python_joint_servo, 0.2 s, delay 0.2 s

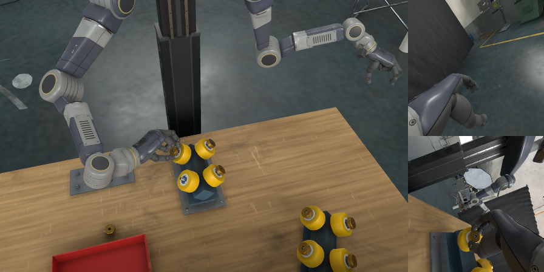R joints 48 55 -80 61 126 -102 -135, 425 -130 123, 0 70 -71, -73 48 48, 22, tips 16 29 124, 24 66 125, 6 66 125, -9 40 57, -21 40 52. L joints 92 23 -18 85 24 -58 -15, 266 698 81, 19 16 -97, -49 -84 -23, 62, tips 15 -8 124, 24 -85 125, 6 -85 125, -10 -40 67, -21 -39 59. Torso joints 665. Base. Camera 1009 -188 870, -63 16 -76, 26 97 0
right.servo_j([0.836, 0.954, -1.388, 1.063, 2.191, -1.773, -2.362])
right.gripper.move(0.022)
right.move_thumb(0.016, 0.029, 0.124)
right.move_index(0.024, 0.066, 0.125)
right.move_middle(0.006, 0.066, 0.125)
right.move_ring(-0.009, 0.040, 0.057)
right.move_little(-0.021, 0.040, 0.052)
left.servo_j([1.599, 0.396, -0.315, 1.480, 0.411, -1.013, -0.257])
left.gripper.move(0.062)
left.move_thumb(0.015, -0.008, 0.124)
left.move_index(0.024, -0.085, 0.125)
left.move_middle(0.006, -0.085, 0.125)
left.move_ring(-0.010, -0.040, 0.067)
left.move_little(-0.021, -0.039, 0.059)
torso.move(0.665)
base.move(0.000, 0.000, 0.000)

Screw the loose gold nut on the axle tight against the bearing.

right.servo_j([1.071, 0.827, -1.450, 1.206, 2.260, -1.528, -1.885])
right.gripper.move(0.007)
right.move_thumb(0.017, 0.043, 0.120)
right.move_index(0.023, 0.059, 0.123)
right.move_middle(0.006, 0.060, 0.123)
right.move_ring(-0.010, 0.042, 0.056)
right.move_little(-0.021, 0.041, 0.051)
left.servo_j([1.599, 0.397, -0.315, 1.482, 0.411, -1.016, -0.255])
left.move_thumb(0.015, -0.009, 0.124)
left.move_index(0.024, -0.084, 0.125)
left.move_ring(-0.010, -0.040, 0.066)
torso.move(0.664)
